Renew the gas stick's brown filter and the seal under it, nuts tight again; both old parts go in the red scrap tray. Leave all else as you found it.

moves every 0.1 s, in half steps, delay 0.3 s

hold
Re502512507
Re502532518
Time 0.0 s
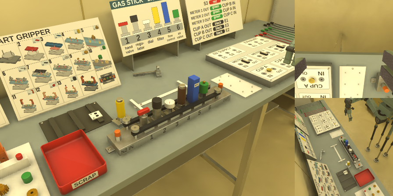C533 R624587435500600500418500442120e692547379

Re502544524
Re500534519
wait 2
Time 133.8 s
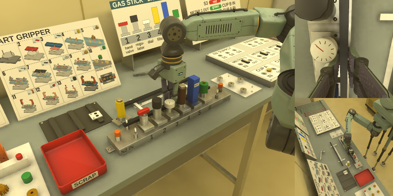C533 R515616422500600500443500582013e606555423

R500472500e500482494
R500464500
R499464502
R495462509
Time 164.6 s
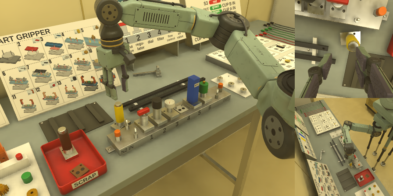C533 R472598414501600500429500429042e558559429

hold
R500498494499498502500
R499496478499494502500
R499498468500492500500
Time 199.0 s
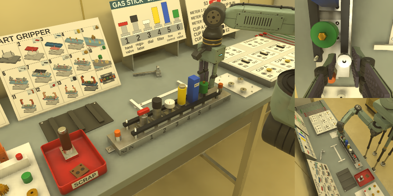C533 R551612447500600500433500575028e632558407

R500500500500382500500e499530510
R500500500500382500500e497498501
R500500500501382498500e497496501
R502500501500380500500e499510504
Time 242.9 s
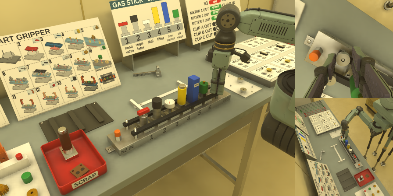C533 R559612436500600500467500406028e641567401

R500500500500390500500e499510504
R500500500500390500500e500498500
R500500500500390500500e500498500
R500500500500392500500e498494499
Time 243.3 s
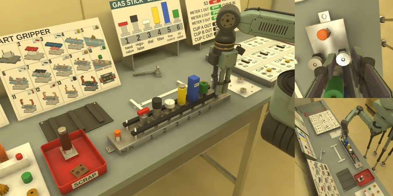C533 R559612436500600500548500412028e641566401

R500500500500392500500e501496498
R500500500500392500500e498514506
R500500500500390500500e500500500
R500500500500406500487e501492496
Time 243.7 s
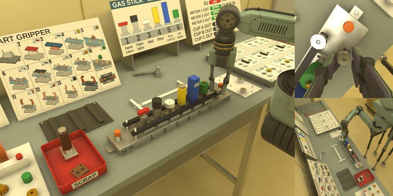C533 R559612436500600500597500477028e641566401

R500500500500484500500
R500500500500566500500e501472490
R500500500500602500500
R500500500500610500500e499458485
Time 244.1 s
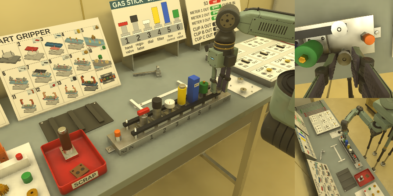C533 R559612436500600500590500544024e641566401

R500500500500610500500
R501500498500610500490e495456483
R501500498500608500500e498474489
R501500498500608500500e499490496
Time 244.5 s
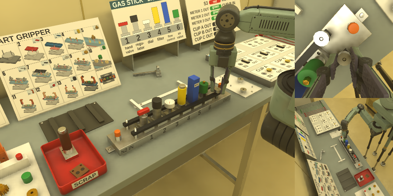C533 R559612436500600500595500470022e640559399

R501500498500610500500e500502500
R501500498500610500500e500502500
R501500496500610500500e502506501
R501500496500610500500e502502501
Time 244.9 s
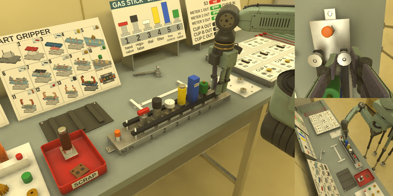C533 R559612437500600500542500409022e640553397

R501500496498608499500e502502501
R501500496498608499500e500500500
R501500496500608500500
R499498496500608500500e503500499
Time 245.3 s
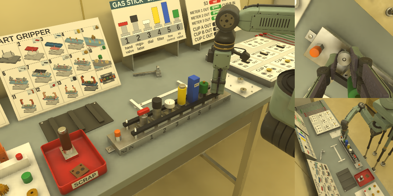C533 R559612437500600501461501408022e640554397

R499498496497608501500e501506503
R499498496497608501500e501506503
R499498496500608500500e500500500
R499498497500606500500e501508503
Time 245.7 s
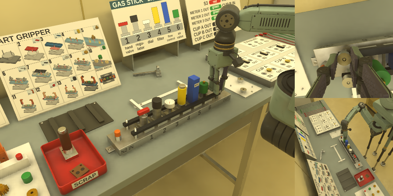C533 R559612437500600501410501457022e640553396

R500500500500466500500e500502500
hold
hold
hold
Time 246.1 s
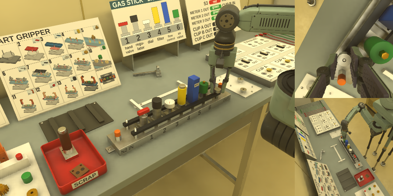C533 R559612436501600500406500535022e640554397

hold
R499500502500540500500e502500501
R499500502500572500500e501508504
R501500503500552500500
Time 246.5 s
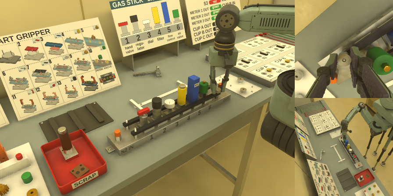C533 R559612436500600501400500503022e640553396

hold
hold
hold
R501500503500502500510
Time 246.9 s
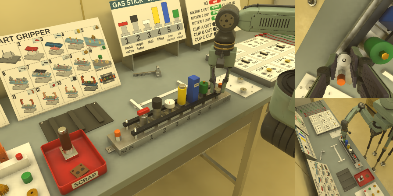C533 R559612436500600500407500536022e640554397

R501500503500502500506
hold
R500500500
R498490499
R498470499499494502500
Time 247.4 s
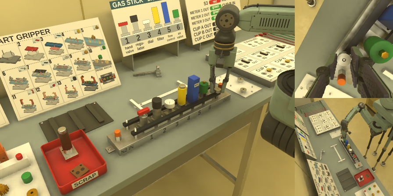C533 R559612437500600500407500537026e640554397

R506462502499478502500
R518468509500456500500
R532482518500434500503
R551492531500414500500e522540493
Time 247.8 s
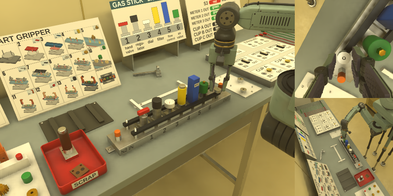C533 R559609437500600500406500535028e640553397

R563504537500406500500e525546488
R569510539500400500500e523552489
R564522535501400498500e519524481
R562536535501396498500e519490469
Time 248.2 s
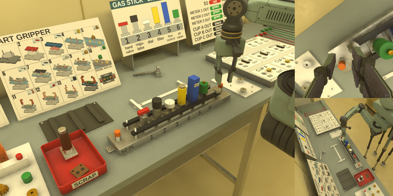C533 R566604440499600500401499489031e643559396

R555540532503402499500e517500474
R550540528502408501500e515532486
R541536523500424500500e511536493
R528526516501446498500
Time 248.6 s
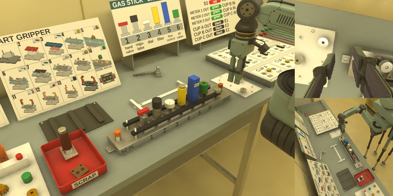C533 R580609449500600499437499423031e648565391

R516512510503470499500
R507506505
R502502501500498500500
hold
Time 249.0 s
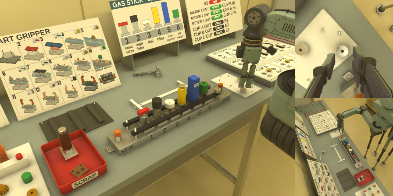C533 R589617454500600499488499401031e650571389

hold
R498512499
R499526497
R499532497
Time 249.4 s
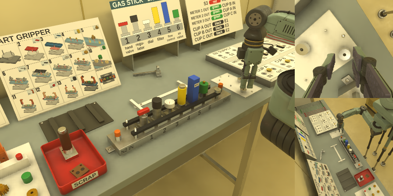C533 R590618454500600500494500400031e651572389

R501528498
R500518500
R500506500500500500484
hold
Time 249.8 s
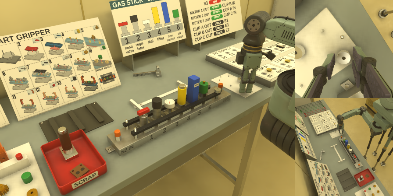C533 R590623454500600500494500400031e651575389

hold
hold
hold
hold
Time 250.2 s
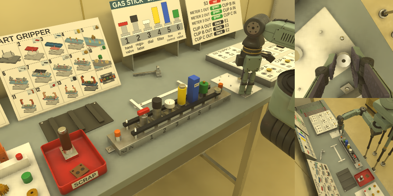C533 R590624454500600500494500400023e651576389

hold
R500500500500500500490
hold
hold
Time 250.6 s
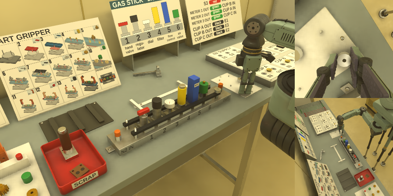C533 R590624454500600500494500400022e651576389

hold
hold
R496482499500498500500e497484501
R491462495500494500500e498474499
R474444483500482500500e494470504
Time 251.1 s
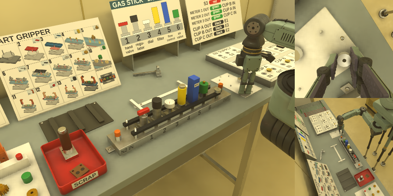C533 R590624454500600500494500400022e651576389

R457434470500470500500e487448506
R438426459500460500500e480430508
R425424453500454500500e473440518
R419428448498452499500e469458529
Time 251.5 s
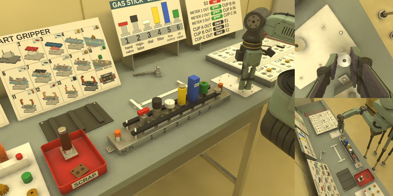C533 R587617452500600500500500400022e651572389

R412432444498450499500e461466537
R409434440498450499500e456468542
R409440440497450501500e451468544
R406454437497450501500e445472548
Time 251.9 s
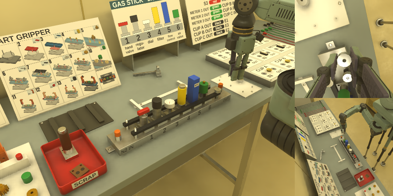C533 R572601442500600500533500405022e645559393

R400468435499450502500e435476551
R398484434499450502500e428482553
R398496434499452502500e419486554
R395506431499450502500e408490557
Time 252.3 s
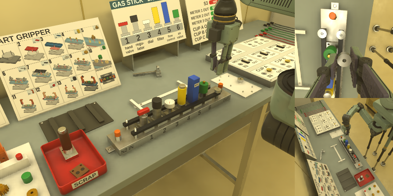C533 R552588429501600500566500425022e634551402

R393510431499450502500e396504561
R397516432499450502500e390506555
R396520434499450502500e385502544
R394522433499450502500e378498533
